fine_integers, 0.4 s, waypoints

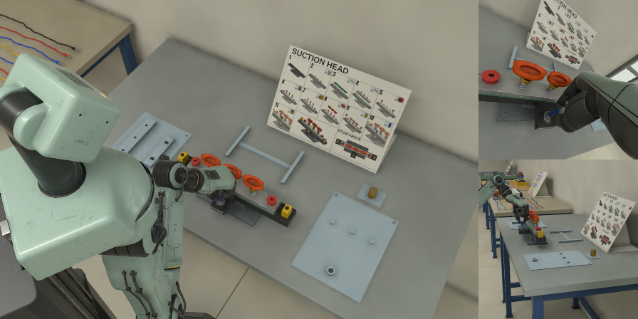R 350 245 120, 3 0 -100, 100 2 3, 0, tips 19 43 149, 21 71 150, 8 54 76, -14 52 68. Base. Camera 104 -464 1326, 24 54 -81, 89 -45 -4
34988,24525,12035,21826,22221,310,12,1932,4324,14854,2138,7104,14973,843,5386,7577,-1363,5221,6756,0,0,0

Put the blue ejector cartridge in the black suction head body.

35009,24591,10497,21715,22105,536,0,2116,5620,14455,2308,5981,14579,837,5397,7623,-1362,5229,6758,-4,-3,1
